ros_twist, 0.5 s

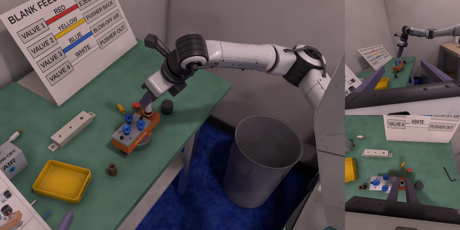R 591 -231 971, 46 -3 -89, -5 -100 0, 20. L 395 123 1045, 39 -92 -7, -92 -39 -3, 128. Camera 200 251 1602, 36 -57 -74, -80 -60 7

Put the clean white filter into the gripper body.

right_twist: {linear: {x: 0.001, y: 0.003, z: -0.012}, angular: {x: 0.00, y: 0.00, z: 0.00}}
right_gripper: {position: 0.016}
left_twist: {linear: {x: 0.000, y: 0.000, z: 0.000}, angular: {x: 0.00, y: 0.00, z: 0.00}}
left_gripper: {position: 0.128}
